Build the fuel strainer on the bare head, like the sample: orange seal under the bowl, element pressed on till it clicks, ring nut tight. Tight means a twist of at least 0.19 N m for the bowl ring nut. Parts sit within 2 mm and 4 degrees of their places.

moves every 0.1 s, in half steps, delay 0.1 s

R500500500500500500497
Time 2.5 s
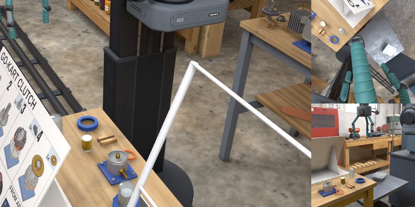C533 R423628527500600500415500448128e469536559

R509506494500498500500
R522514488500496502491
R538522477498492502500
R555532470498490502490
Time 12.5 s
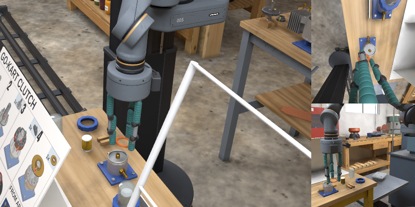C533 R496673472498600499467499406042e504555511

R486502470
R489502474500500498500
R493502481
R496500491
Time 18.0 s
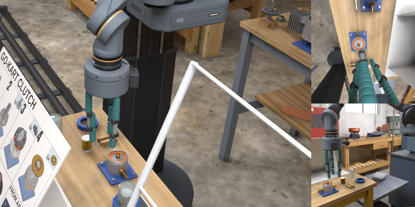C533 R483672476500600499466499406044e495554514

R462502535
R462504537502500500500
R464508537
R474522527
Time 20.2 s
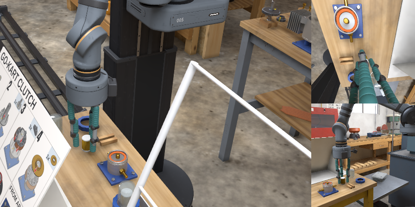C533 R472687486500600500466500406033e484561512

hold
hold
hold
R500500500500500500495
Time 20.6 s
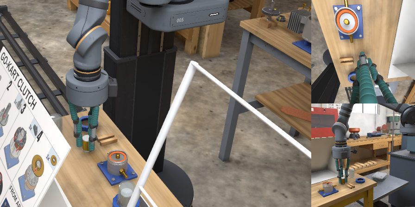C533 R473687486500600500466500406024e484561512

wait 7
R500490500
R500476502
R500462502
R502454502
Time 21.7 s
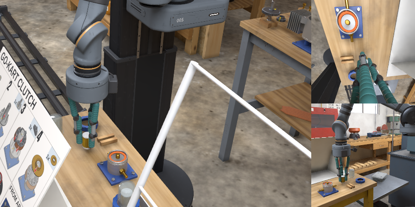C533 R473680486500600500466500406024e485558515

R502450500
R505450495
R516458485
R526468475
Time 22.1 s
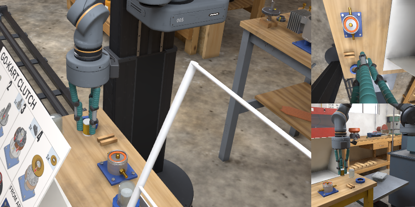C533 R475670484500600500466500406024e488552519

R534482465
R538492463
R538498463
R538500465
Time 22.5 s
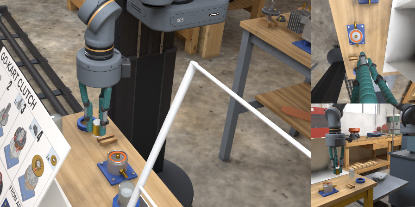C533 R482669477500600501466501406024e495552516

R538500465
R536502465
R538502463
R536504465
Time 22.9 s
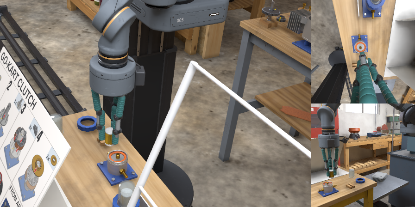C533 R491669468500600501466500406024e500555511

R524512477
R510520490
R502514498498500498500
hold
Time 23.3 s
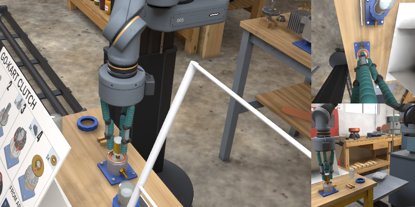C533 R494672466500600500466500406024e502558509

hold
hold
hold
hold
hold
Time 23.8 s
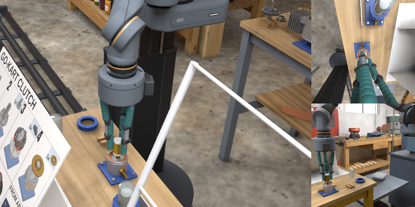C533 R494672466500600500466500406024e502558509

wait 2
R500502500500500500490
hold
R498502500
R498502500
R500504500
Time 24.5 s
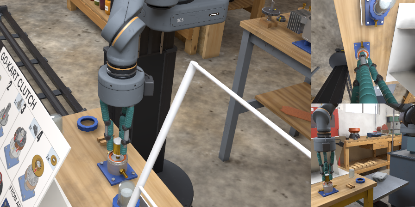C533 R493672466500600500466500406024e502558509

R500504500
R502504498
R500506500
R500506500
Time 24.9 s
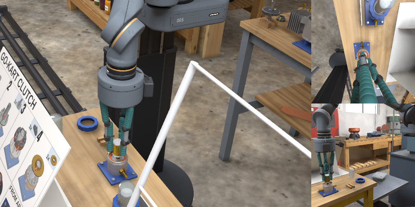C533 R494673466500600500466500406023e502559508

R500504500
R500504500
R500504500
R498504500
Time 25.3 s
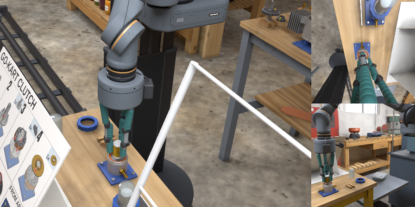C533 R493674466500600500466500406023e502560508

R498504500
R500504500
R500506500
R500506500
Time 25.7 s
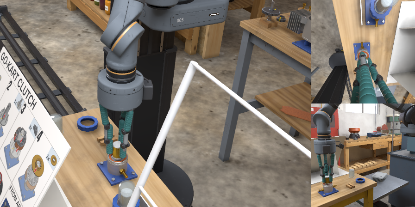C533 R493675466500600500466500406023e502560508

R500504500
R500504500
R500506498
R500508498
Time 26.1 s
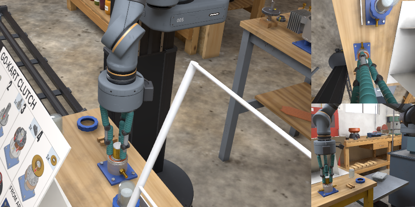C533 R494675466500600500466500406023e502560507

R500500500
hold
hold
hold
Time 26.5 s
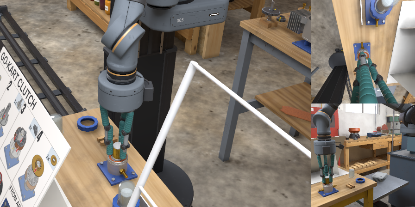C533 R494675466500600500466500406023e502560507

hold
hold
R500502498
R500504498
hold
R500506498
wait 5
R500504498
R500502498
R500500498
R500498498
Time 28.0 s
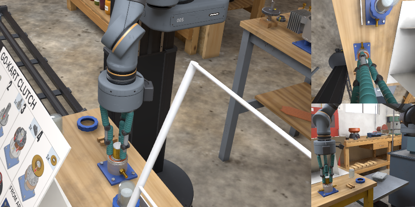C533 R494675466500600500466500406023e502560507

hold
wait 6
R500498498500500500514
R500498498500500500509
hold
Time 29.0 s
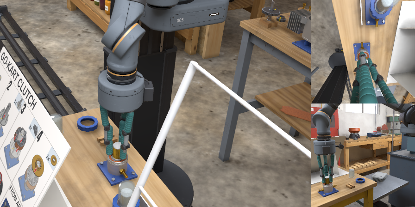C533 R493675466500600500466500406031e502560507

hold
hold
hold
R500486500
R500468500500500500506
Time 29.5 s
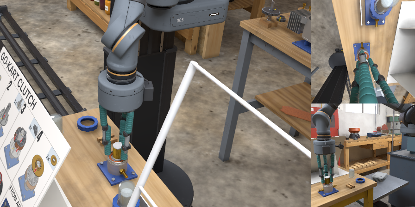C533 R493674466500600500466500406033e502560508

R497452505
R490446510500500500509
R472462523
R456484536502500500503
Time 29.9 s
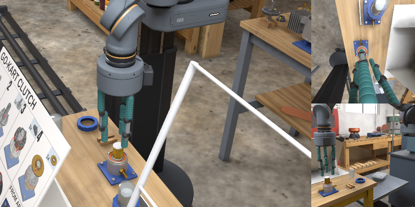C533 R489664469500600500466500406043e501553513

R447500542
R446506540500500500504
R448508540
R449506542500500500504
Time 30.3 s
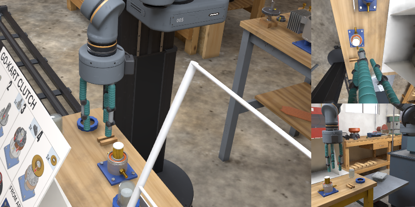C533 R478665478500600500466500406051e493550518

R447506542
R444506541
R446506540
R449506542
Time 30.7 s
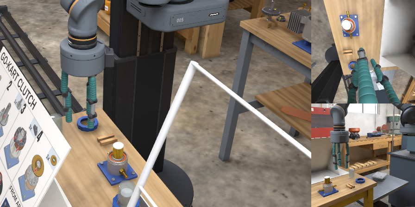C533 R467666486500600500466500406053e485549523

R449506542
R451506543
R451506541
R451510541
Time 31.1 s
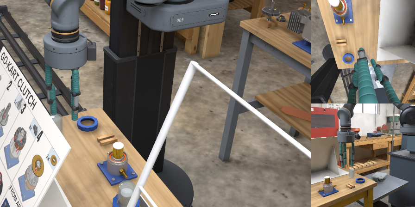C533 R456667496500600499466500406053e477549528

R457528534
R470546524
R484558511
R494562503
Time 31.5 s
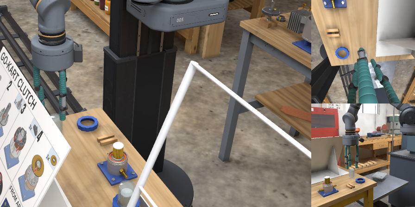C533 R449678501500600500466500406053e469554527

R500552502
R502536502
R500518500
hold
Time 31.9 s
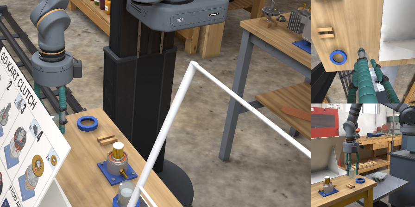C533 R449685501500600500466500406053e466559524

R500500500500500500500
hold
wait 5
R500500500500500500492
R500500498
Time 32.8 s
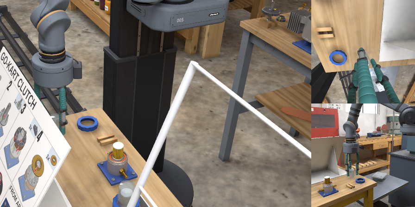C533 R449685501500600500466500406051e466559524

hold
hold
R500500498500500500488
hold
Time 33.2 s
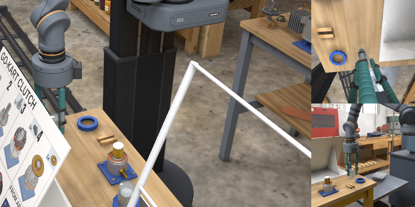C533 R449685501500600500466500406038e466560524

hold
hold
hold
hold
R500486500
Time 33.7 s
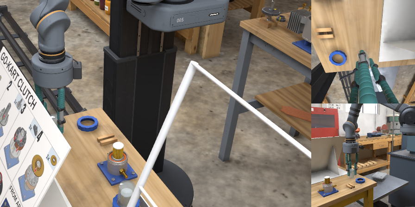C533 R449685501500600500466500406036e466560524

R500472500
R502456502
R502446500
R509442494
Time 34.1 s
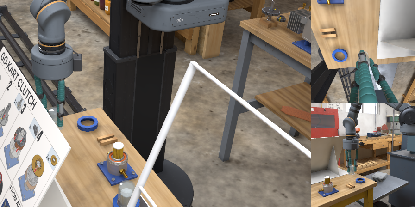C533 R450674501500600500466500406036e470553527

R516444487
R528456475
R539470467
R546480463
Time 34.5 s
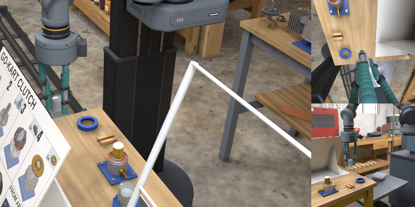C533 R455666496500600500466500406036e477548529

R550484464
R550486464
R548486461
R548488461
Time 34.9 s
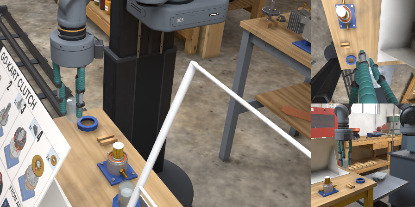C533 R467662487500600500466500406036e485547525

R550490462
R550490461
R548490461
R546492461
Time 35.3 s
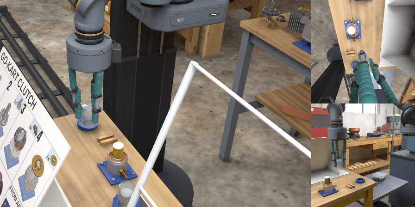C533 R478660478500600500466500406036e492548521

R547494459
R548494461
R548496461
R546502461
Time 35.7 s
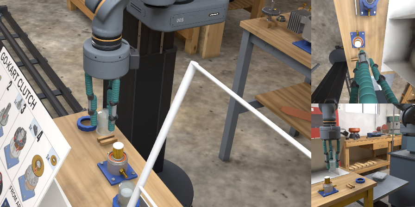C533 R489659470500600500466500406036e499550516

R543508466
R527518479
R509524492
R500516498
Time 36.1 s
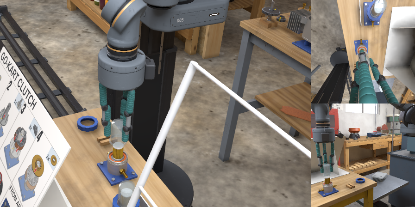C533 R493663466500600500466500406036e503554512

R498506500
hold
hold
hold
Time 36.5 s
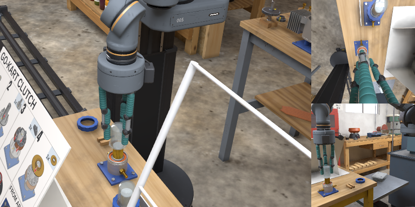C533 R493664466500600500466500406036e503554512

R500504500
R502508500
R502510500
R500510498
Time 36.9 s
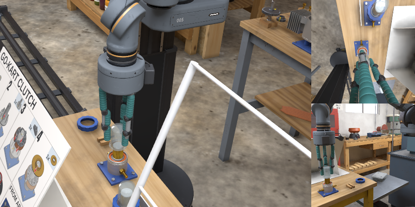C533 R493665466500600500466500406036e503555511

R500510498
R500510500
R500510502
R500510502
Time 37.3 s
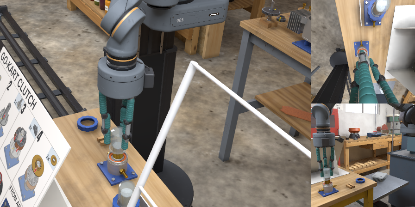C533 R493667466500600500466500406036e502556510

R500510500
R500510500
R500510500
R502510500
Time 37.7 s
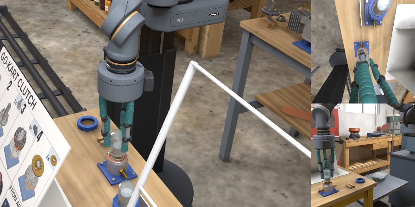C533 R493670466500600500466500406036e502557510

R502510500
R500508500
R500504500
hold
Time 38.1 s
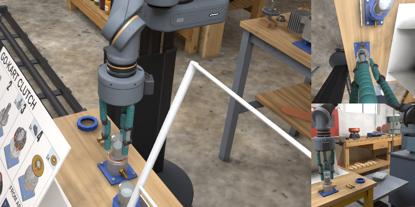C533 R494671466500600500466500406036e502558509

R500500500
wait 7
R500502500
R500502502
R498504502
R498504500
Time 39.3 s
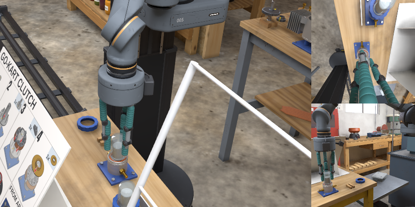C533 R493672466500600500466500406036e502558509

R498504500
R500504498
R500504500
R500504500
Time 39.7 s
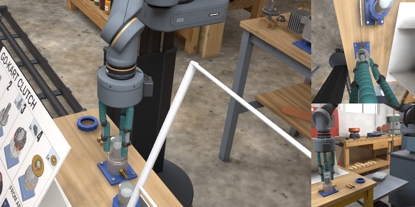C533 R493673466500600500466500406036e502559508

R500504500
R498506500
hold
R500500500
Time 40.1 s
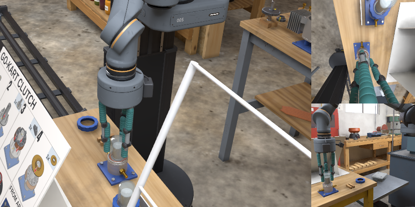C533 R493673466500600500466500406036e502559508

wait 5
R498500500
hold
hold
hold
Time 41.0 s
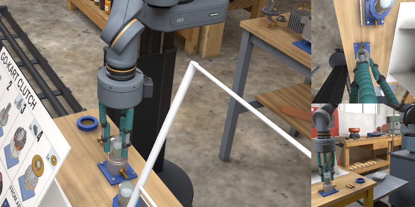C533 R493673466500600500466500406036e502559508

hold
R500500500
hold
R502500500
hold
hold
R500502500
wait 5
R500502500500500500515
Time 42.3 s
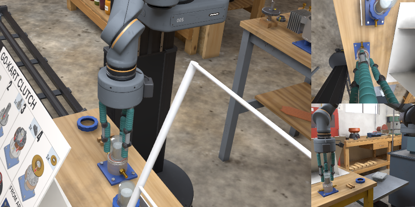C533 R493673466500600500466500406036e502559508

R500502500500500500510
hold
R502500500
hold
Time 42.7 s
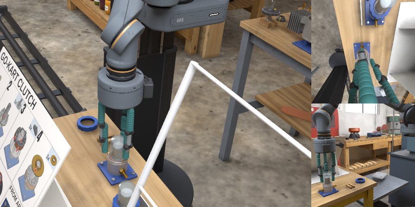C533 R494673466500600500466500406046e502559508

hold
hold
hold
R500486500500500500503
R500470500500500500506
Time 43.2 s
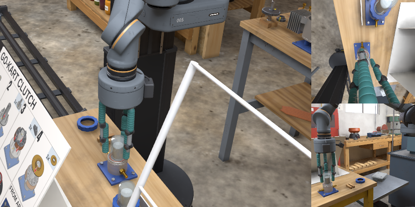C533 R494672466500600500466500406046e502558509

R500456500
R496446503500498500505
R491450518500492500500
R484462535502486500504
